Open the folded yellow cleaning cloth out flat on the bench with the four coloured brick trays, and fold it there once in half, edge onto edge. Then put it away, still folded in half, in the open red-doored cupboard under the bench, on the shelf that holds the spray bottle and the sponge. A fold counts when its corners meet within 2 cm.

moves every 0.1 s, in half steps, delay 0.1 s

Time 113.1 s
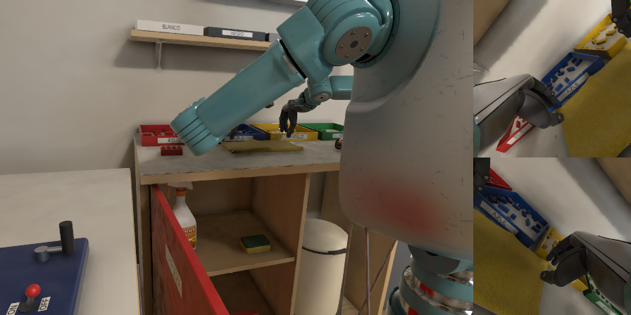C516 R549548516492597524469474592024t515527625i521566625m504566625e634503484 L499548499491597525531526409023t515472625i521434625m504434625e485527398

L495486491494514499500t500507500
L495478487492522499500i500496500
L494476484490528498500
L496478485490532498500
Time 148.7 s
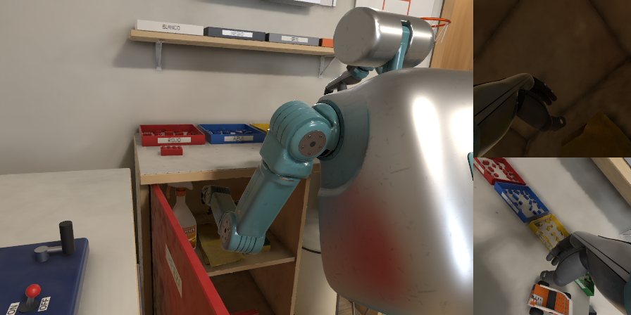C516 R584528503500600500451500587024t515527625i521566625m504566625e653517508 L479630526484588544530547417039t515480624i521426625m504427625e510594414

hold
L498506495495498498500t500498500i500502500m500502500
L496510489489494495500i500501500m500501500
L494514484482490492500t501488498i500507499m500504499
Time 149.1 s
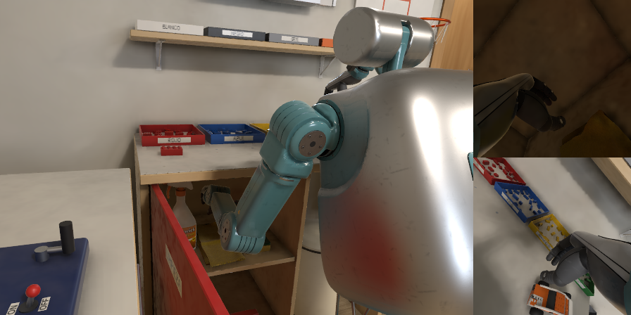C516 R584528503500600500451500587024t515527625i521566625m504566625e653517508 L479630525485589542531545416037t515479624i521427625m504427625e510594414

L492520479476488490500t500497500i500503500m500503500e488494508
L489526475473484486500t500493499i500505499e478490510
L485528474470482485500t499503501i500499501m500500501
L486532481470482485500t500496500i500503500m500501500
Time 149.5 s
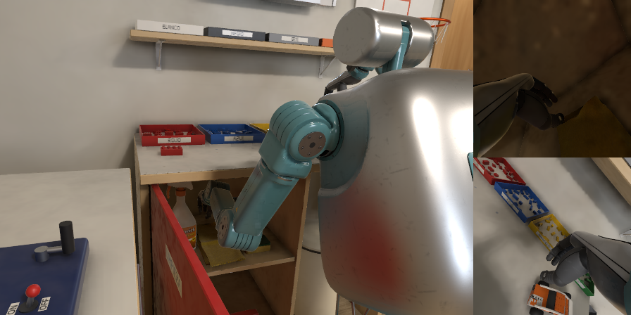C516 R584528503500600500451500587024t515527625i521566625m504566625e653517508 L477635520489596524543526414026t516473624i521432625m504430625e508593416

L486532492471484485500t499503501i500499501
L489536500475486487500e489476545
L491534505481488489500i500498500e484474541
L492526503489492495500t500502500e490480528
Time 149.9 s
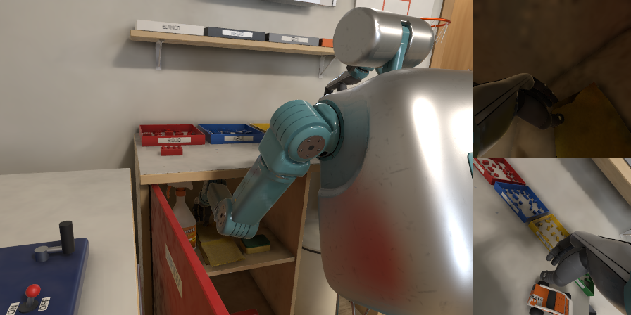C516 R584528503500600500451500587024t515527625i521566625m504566625e653517508 L475643518498600504554504416028t515474624i521432626m504431625e507589424

L497516503495496498500e498490514
hold
L500504500
hold
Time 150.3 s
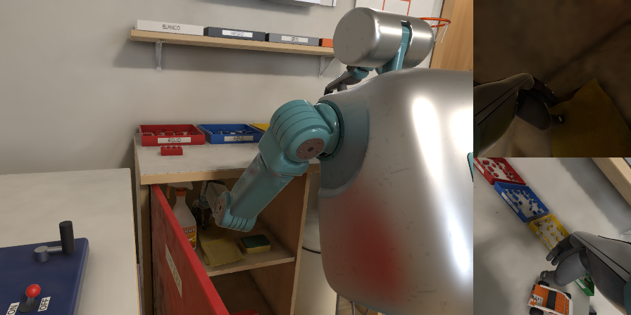C516 R584528503500600500451500587024t515527625i521566625m504566625e653517508 L474646518500600500557500418030t515476624i521431625m504431625e505587428

hold
L500504500t500497500i500502500m500502500
L501508498t500495500i500505500m500504500
L501506498t500495500
L502504496t500495500i500505500m500504500
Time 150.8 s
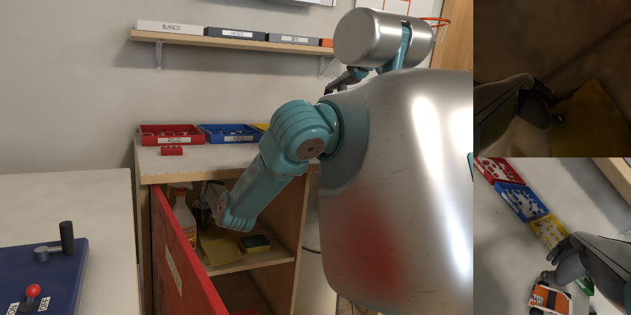C516 R584528503500600500451500587024t515527625i521566625m504566625e653517508 L474647518500600500557500418026t515474624i521432625m504433625e506587428

Lt500495500i500505500m500504500
L502502496i500505500m500504500
Lt500495500i500505500m500504500
L501500498t500495500i500505500m500504500
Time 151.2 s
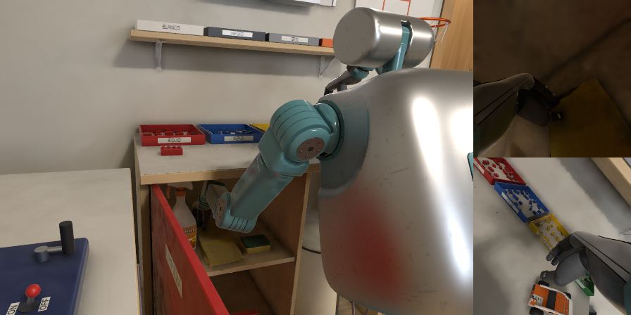C516 R584528503500600500451500587024t515527625i521566625m504566625e653517508 L475647517500600500557500418016t515469625i521439625m504437625e506587427

L503500499t500495500i500505500m500504500
Lt500494500i500506500m500505500
L501502498t500494499i500506499m500505500
L502502496t500493499i500507499m500505500
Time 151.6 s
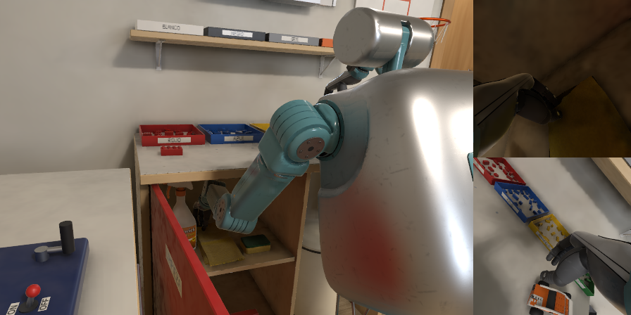C516 R584528503500600500451500587024t515527625i521566625m504566625e653517508 L475647517500600500557500418007t515465625i521443626m504442625e506587427

Lt501492499i500507499m500505500
Lt501497499m500506500
Li499502499m500506499
L501502498m500507499
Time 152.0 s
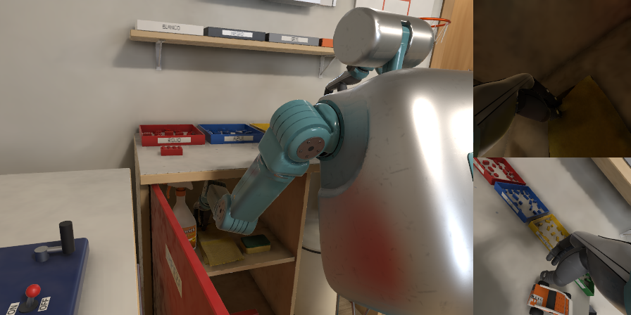C516 R585528503500600500451500587024t515527625i521566625m504566625e653517508 L475647516500600500557500418003t514464626i522447627m504446626e506588426

Lt501488497i499507498m500503498
Lt503475492i499516494m501506496
Lt505465485i498523490m501510494
Lt505462482i497524488m501512493
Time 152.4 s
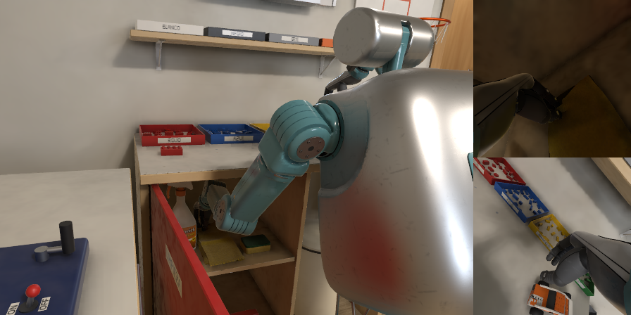C516 R585528503500600500451500587024t515527625i521566625m504566625e653517508 L475647516500600500557500418002t514465625i522448626m504448626e506588426

hold
hold
hold
L499492502
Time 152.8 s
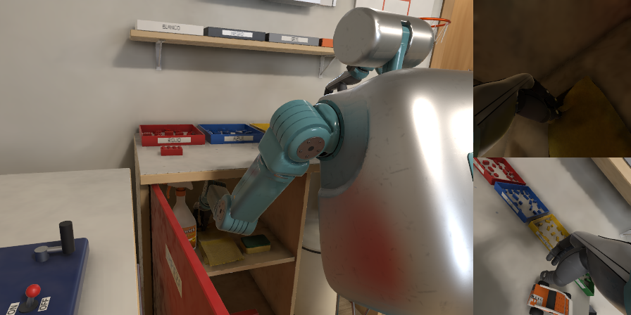C516 R585528503500600500451500587024t515527625i521566625m504566625e653517508 L475647516500600500557500418000t513464625i521449626m502448626e506588426

L498480504
L499464506
L499452508
L498446510
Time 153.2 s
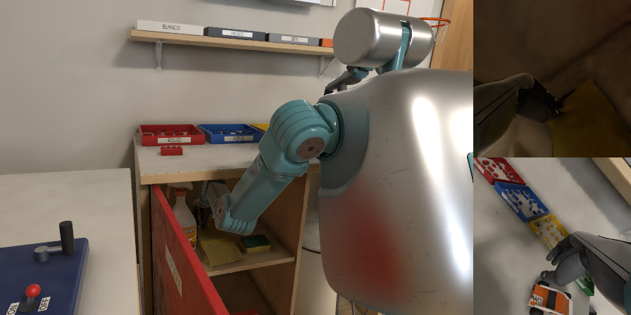C516 R584528503500600500451500587024t515527625i521566625m504566625e653517508 L475643517500600500557500418000t513464625i521449626m502448626e505588426

L498446510
L499458508
L500474504
L499486502
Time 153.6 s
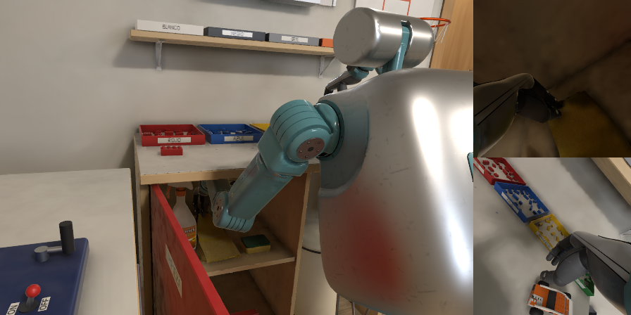C516 R584528503500600500451500587024t515527625i521566625m504566625e653517508 L475632519500600500557500418000t513464625i521449626m502448626e504586427

hold
hold
hold
L501508503
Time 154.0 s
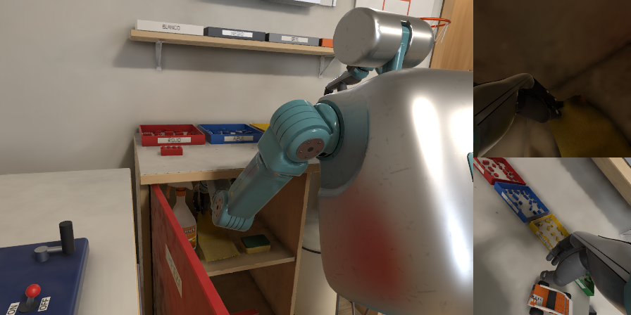C516 R584528503500600500451500587024t515527625i521566625m504566625e653517508 L475631519500600500557500418000t513464625i521449626m502448626e504586428

L500516504
L499528506
L499538508
L500542509
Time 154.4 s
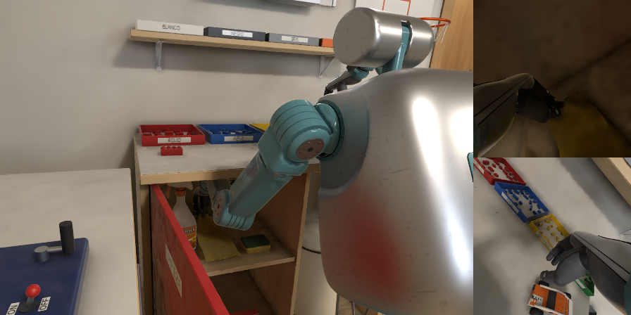C516 R584528503500600500451500587024t515527625i521566625m504566625e653517508 L475634520500600500557500418000t513464625i521449626m502448626e504586428

L500542509
L499538506
L498532504
L499522502
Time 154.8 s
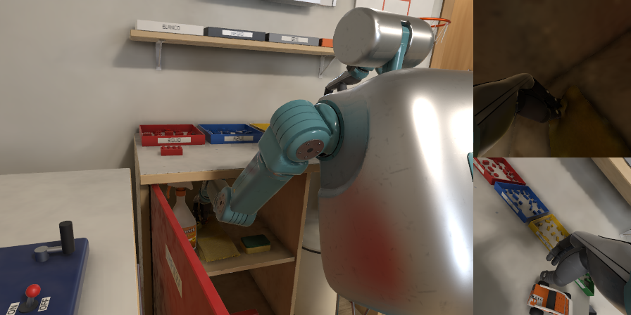C516 R584528503500600500451500587024t515527625i521566625m504566625e653517508 L475644522500600500557500418000t513464625i521449626m502448626e506585431

L500514500
L500508500
hold
hold
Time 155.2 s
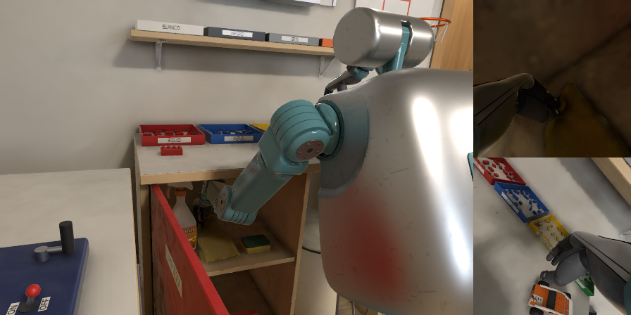C516 R584528503500600500451500587024t515527625i521566625m504566625e653517508 L475646522500600500557500418000t513464625i521449626m502448626e506584432

hold
Lt506467485i498520490m503509495
Lt504485494i500505497m502498498
Lt502506499i500487501m501488500
Lt501514499i500482500m501483500
Lt502516500i499481500m501484500
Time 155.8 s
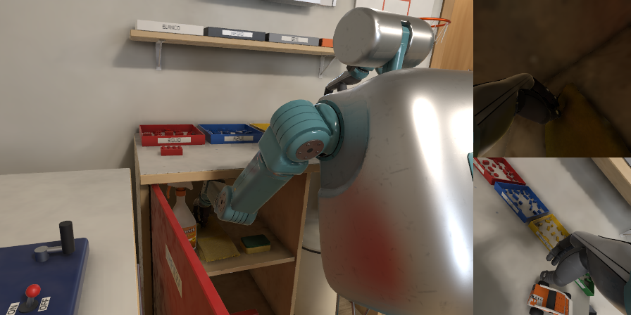C516 R584528503500600500451500587024t515527625i521566625m504566625e653517508 L475646522500600500557500418007t514464624i522444626m504441625e506584432

Lt501513500i499483498m501490500
Lt500504500i499488498m500497500
hold
Lm500501500
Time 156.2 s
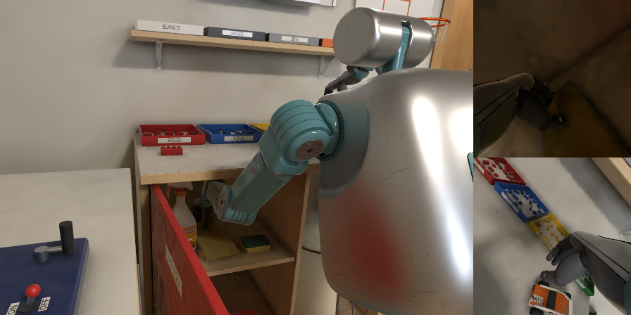C516 R584528503500600500451500587024t515527625i521566625m504566625e653517508 L475646522500600500557500418036t515478624i520425624m504428625e506584432

Lt500495500i501499501
Lt501490499i501504501m500502499
Lt501485497i500509500m500504498
Lt501486496i500509499m500505498
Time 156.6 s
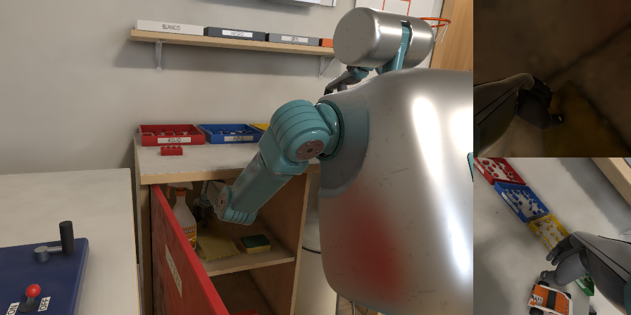C516 R584528503500600500451500587024t515527625i521566625m504566625e653517508 L474646522500600500557500418029t515472624i521425625m504430625e506584432

L499496502t500492498m500504499
L500488504t500500501i500501500m500502500
L499474506t500504502i500498501m500500501
L499466508502500501500t500505502
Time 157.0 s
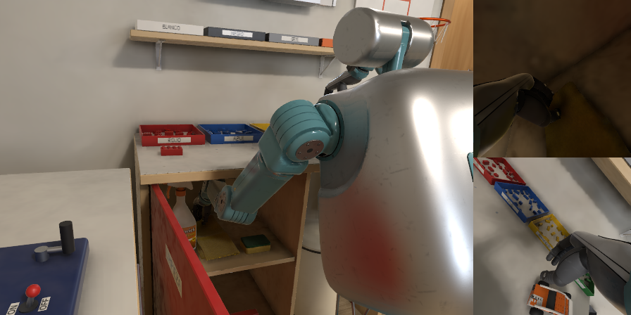C516 R584528503500600500451500587024t515527625i521566625m504566625e653517508 L475645522500600500557500418015t516463622i521432624m504434624e506584433

L500464509505502502500m500500501
L506468507512506507500t499503501
L508474506519512511500t499511501i500499501m500496501
L512478503523514512500
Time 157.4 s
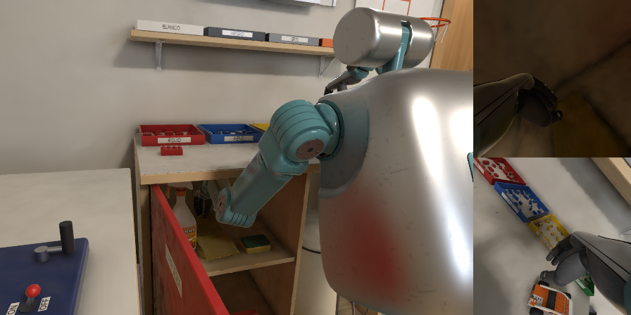C516 R584528503500600500451500587024t515527625i521566625m504566625e653517508 L475637524496600507554508416020t516467624i521430625m504434625e506585431

L512478503526514516500
L510480502524514515500t500503500
L508486501518512510500
L505492502511506505500
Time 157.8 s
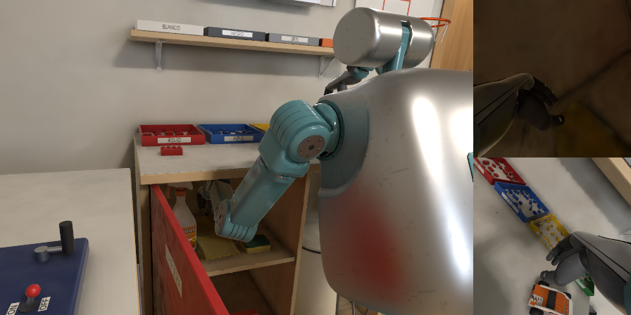C516 R584528503500600500451500587024t515527625i521566625m504566625e653517508 L477632525488596524543527414032t515476624i521429626m504430626e506590422

L502496501505502502500
hold
hold
hold
L499500506504502502500
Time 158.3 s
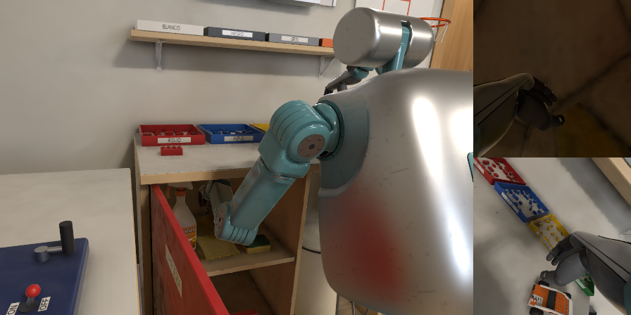C516 R584528503500600500451500587024t515527625i521566625m504566625e653517508 L477631526487595528541531414032t515476624i521429626m504430626e506591420

L499496513509504504500
L498494519515506506500
L499494523518508508500
L499494523516508507500
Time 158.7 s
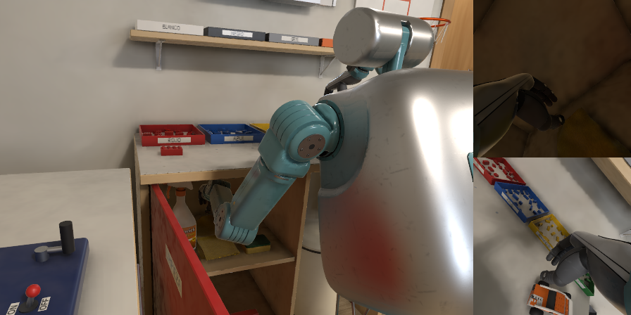C516 R584528503500600500451500587024t515527625i521566625m504566625e653517508 L477631529484592536537539416032t515476624i521429626m504430626e506591420

L499496517513506506500
hold
hold
hold
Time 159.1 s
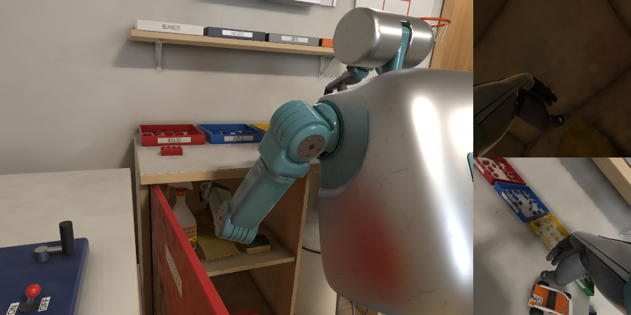C516 R584528503500600500451500587024t515527625i521566625m504566625e653517508 L477630532483588544533547418032t515476624i521429626m504430626e506590421

L496502498495498498500
L492502494487496494500
L488504488481492489500
L487506485473490486500
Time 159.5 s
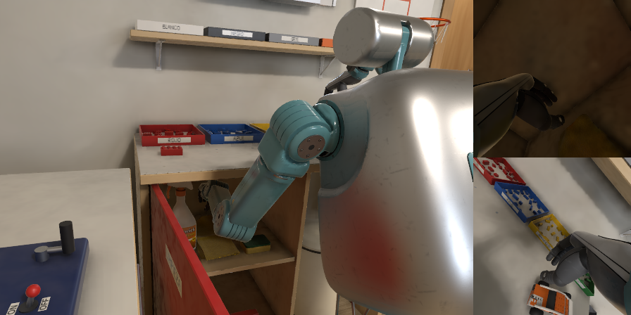C516 R584528503500600500451500587024t515527625i521566625m504566625e653517508 L476630531485591538536541416032t515476624i521429626m504430626e505590422

L486506487471488485500
L487508485470488485500
L485508485470488485500
L486508487471490485500
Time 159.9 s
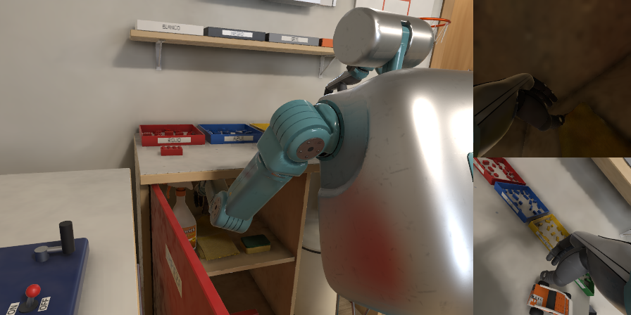C516 R584528503500600500451500587024t515527625i521566625m504566625e653517508 L473632527493598516547518413032t515476624i521429626m504430626e503586426

L490506489476492490500
L492504492484494493500
L495502496491496496500
hold
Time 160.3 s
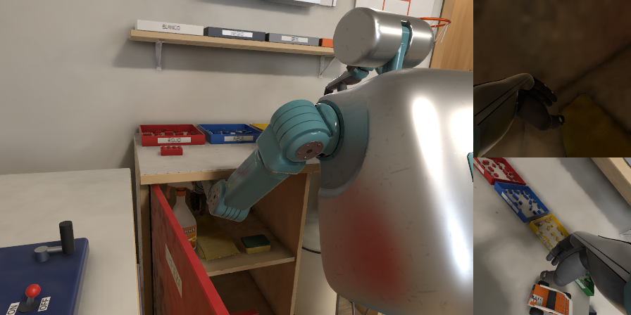C516 R584528503500600500451500587024t515527625i521566625m504566625e653517508 L471634525500600501552501415032t515476624i521429626m504430626e501581433

hold
hold
L505506502504504502500t500498500i500502500m500502500
L511512505505508502500t501496499i500503499m500502499
L515522506509512504500t500498500i500502500m500502500
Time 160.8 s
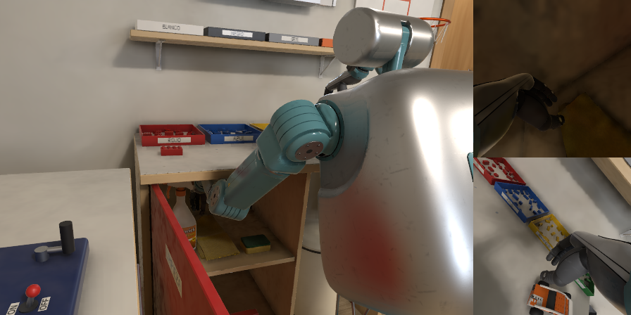C516 R584528503500600500451500587024t515527625i521566625m504566625e653517508 L471634525500600500552501415032t515476624i521429626m504430626e501581433

L516526509510514507500t500497500i500503500m500501500
L513528506507510505500t500495499i500504499m500502499
L509526504504506502500t500501501i501500500m499500500
L504520502i500498500
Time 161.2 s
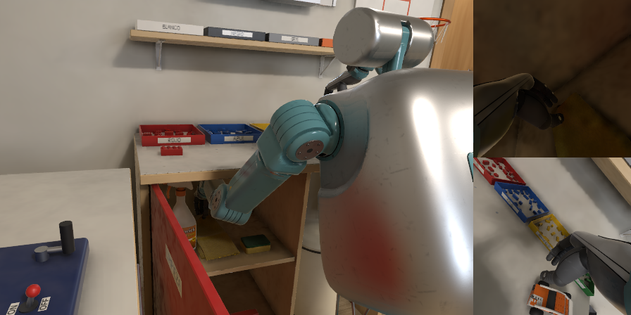C516 R584528503500600500451500587024t515527625i521566625m504566625e653517508 L474639526496600507544508411025t515472624i521433625m504432625e503583431

L501514503m500499501
L501508503t500501500
hold
hold
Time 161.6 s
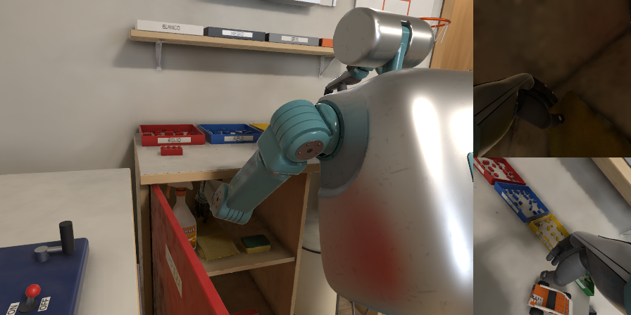C516 R584528503500600500451500587024t515527625i521566625m504566625e653517508 L475642527496600508543508410028t515475625i521432625m504431626e503583432

hold
L501502498t500497500i500502500m500504500
L501506498t500495500i500504500m500506500
Lt500495500i500504500
Lt500495500i500505500m500506500
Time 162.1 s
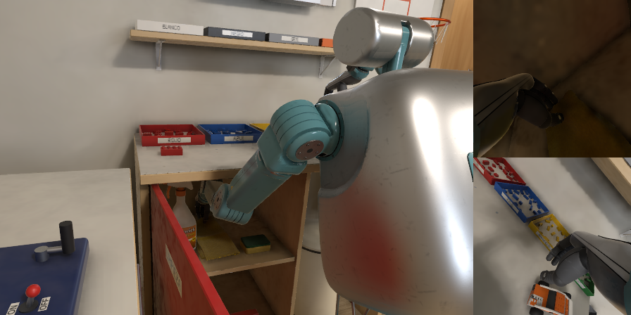C516 R584528503500600500451500587024t515527625i521566625m504566625e653517508 L475643527496600507543508410021t515471624i521434625m504436626e504583432

Lt500496500i500505500m500506500
L500500500t500496500i500505500m500506500
L501500498t500495500i500505500m500506499
Lt500495500i500505500m500506499
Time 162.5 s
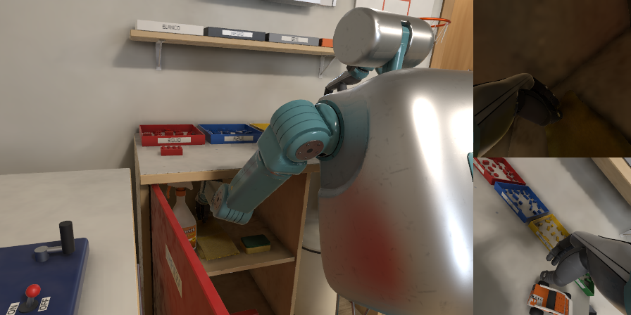C516 R584528503500600500451500587024t515527625i521566625m504566625e653517508 L475643527496600508543508410011t515467625i521440625m504442626e504583432

Lt500495500i500505500m500506500
Lt500495500i500505500m500505500
Lt500494500i500506500m500505500
L501500498t500493499i500506499m500506499
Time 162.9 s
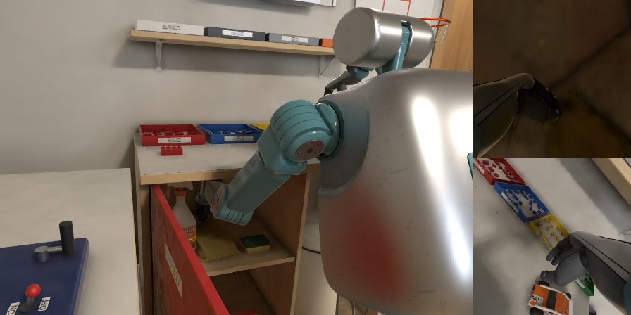C516 R584528503500600500451500587024t515527625i521566625m504566625e653517508 L475643526496600508543508410002t515463625i521444626m504448626e504583432

Lt500491499i500507499
Lt500495499m500503499
Lt501483494i499510496m501506496
Lt503471488i498518492m501511494
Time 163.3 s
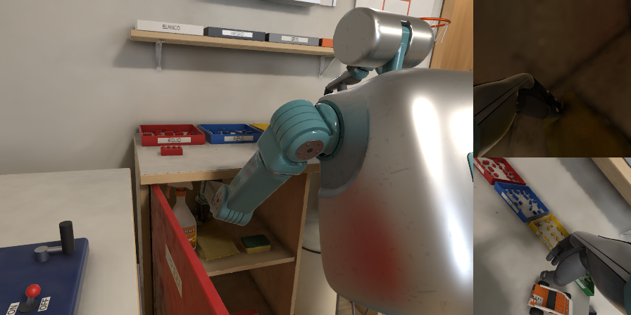C516 R584528503500600500451500587024t515527625i521566625m504566625e653517508 L475643526496600508543508410000t515462626i521448626m504449627e504584431

Lt504464482i498522489m501514493
Lm501510495
hold
hold
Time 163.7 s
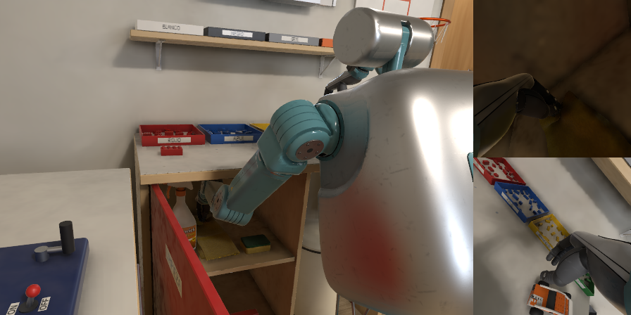C516 R584528503500600500451500587024t515527625i521566625m504566625e653517508 L475643526496600508543508410000t514454624i521449626m504455624e504584431

hold
Li498522489
L502500501498500499500t504482491i499511495m501501498
L502498501498502499500t502506499i500494500m500485502
L502498501498504499500t502522501i500478500m499475502
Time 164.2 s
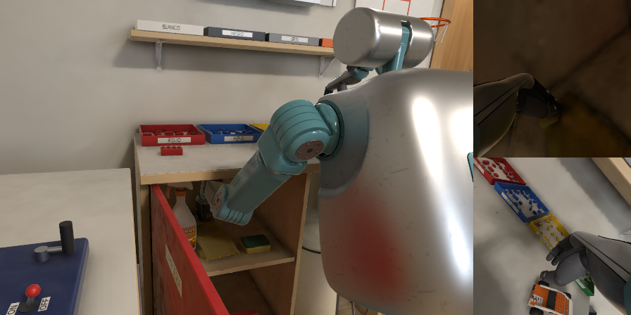C516 R584528503500600500451500587024t515527625i521566625m504566625e653517508 L475643526497600507543508410000t514454623i521448626m504454624e504583432

L502498501t501526502m500473502
L502498501498502499500t500523501m501482500
L502498501i500491499m501491499
L502498501500502500500
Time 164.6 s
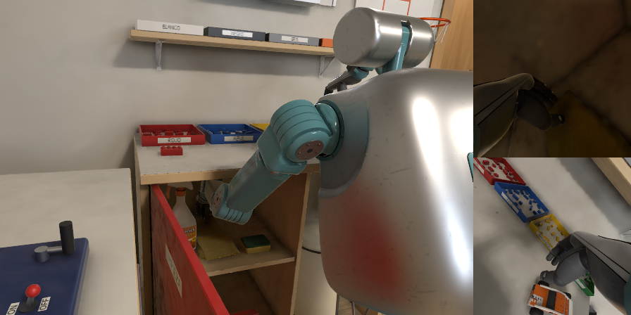C516 R584528503500600500451500587024t515527625i521566625m504566625e653517508 L476643526497600506541507409033t515476625i521429626m503428626e503583432

Lt500502500i500497500m500498500
hold
hold
L500506500
L500512500498500499500
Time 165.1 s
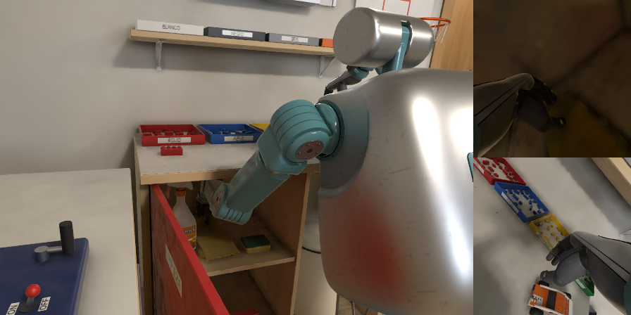C516 R584528503500600500451500587024t515527625i521566625m504566625e653517508 L476643526497600506540507409042t515482624i521424626m504425625e503583432

L502514501
L503512499
hold
L500504500
